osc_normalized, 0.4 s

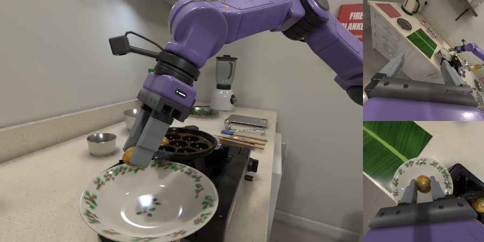R 711 -199 182, 44 4 -90, 8 -100 -1, 35. L 434 424 362, 77 -50 -41, -32 -85 42, 94. Camera 763 110 319, -35 -90 -26, -93 35 5

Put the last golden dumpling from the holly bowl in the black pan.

[-0.002, -0.002, 0.011, 0.001, -0.004, 0.001, 0.29, 0.000, 0.000, 0.000, 0.000, 0.000, 0.000, -1.00]
